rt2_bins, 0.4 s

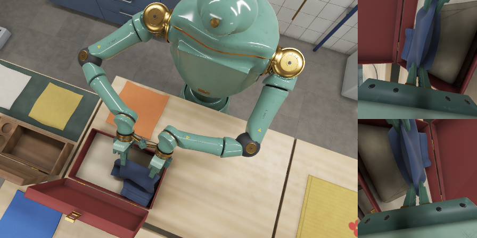R 593 -198 95, 69 13 -71, 72 0 70, 9. L 594 -66 93, 69 -12 -72, -72 1 -69, 6. Base. Camera 603 54 1060, -27 -11 -96, -38 92 0

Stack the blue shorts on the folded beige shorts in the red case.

0 119 127 125 128 128 128 239 119 128 126 128 128 128 245 128 128 128
